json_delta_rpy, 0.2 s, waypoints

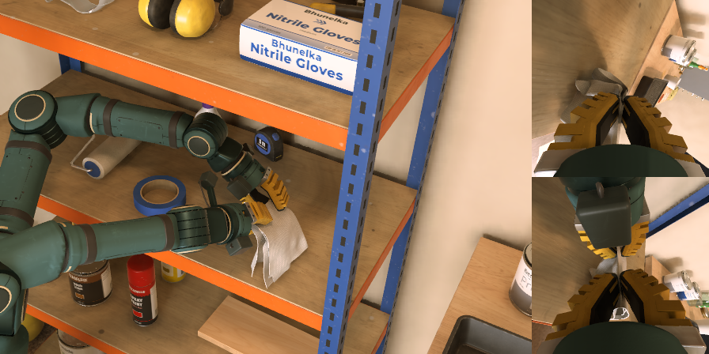R 394 533 1075, 22 86 -46, 61 24 76, 2. L 393 612 1051, 73 14 -67, 63 24 74, 2. Camera 859 -380 2006, -35 70 -63, 88 47 4

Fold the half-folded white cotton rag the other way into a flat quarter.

{"right": {"position": {"x": -0.1, "y": -0.1, "z": 0.1}, "grip": 0.03}, "left": {"position": {"x": 0.0, "y": 0.0, "z": 0.1}}}
